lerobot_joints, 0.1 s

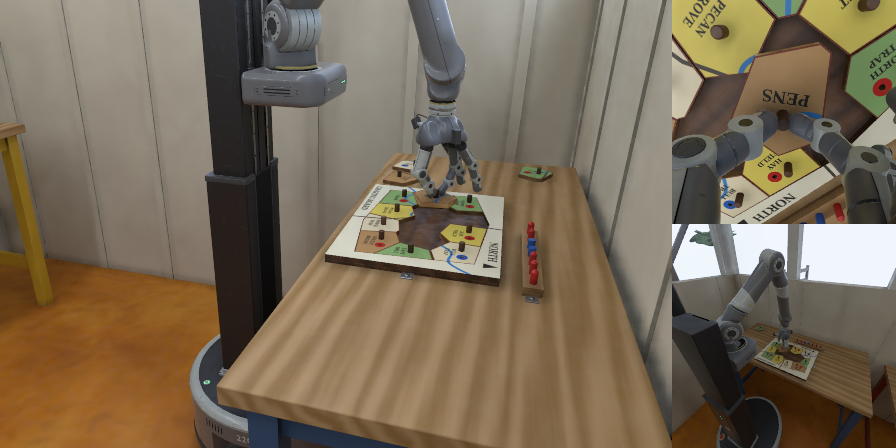R joints 32 37 17 127 -33 22 -41, 462 -112 94, 2 2 -100, 73 69 3, 7, tips 0 -17 175, 30 94 176, 0 13 178, -30 95 176. Torso joints 916. Base. Camera 586 -1352 517, -27 88 -39, 96 29 1
{"j1.pos": 31.7, "j2.pos": 36.9, "j3.pos": 16.7, "j4.pos": 126.8, "j5.pos": -33.0, "j6.pos": 21.8, "j7.pos": -40.9, "grip.pos": 5, "thumb_x.pos": 0.0, "thumb_y.pos": -17.2, "thumb_z.pos": 175.2, "index_x.pos": 30.3, "index_y.pos": 94.1, "index_z.pos": 175.8, "middle_x.pos": 0.0, "middle_y.pos": 13.4, "middle_z.pos": 177.5, "ring_x.pos": -30.3, "ring_y.pos": 95.4, "ring_z.pos": 175.9, "t1.pos": 915.8, "forward.pos": 0.0, "left.pos": 0.0, "turn_left.pos": 0.0}

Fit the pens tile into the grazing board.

{"j1.pos": 36.6, "j2.pos": 37.9, "j3.pos": 19.3, "j4.pos": 125.4, "j5.pos": -36.3, "j6.pos": 23.8, "j7.pos": -50.4, "grip.pos": 0, "thumb_x.pos": 0.0, "thumb_y.pos": -7.4, "thumb_z.pos": 171.3, "index_x.pos": 30.3, "index_y.pos": 94.2, "index_z.pos": 175.8, "middle_x.pos": 0.0, "middle_y.pos": -3.2, "middle_z.pos": 170.2, "ring_x.pos": -30.3, "ring_y.pos": 95.5, "ring_z.pos": 175.9, "t1.pos": 915.8, "forward.pos": 0.0, "left.pos": 0.0, "turn_left.pos": 0.0}
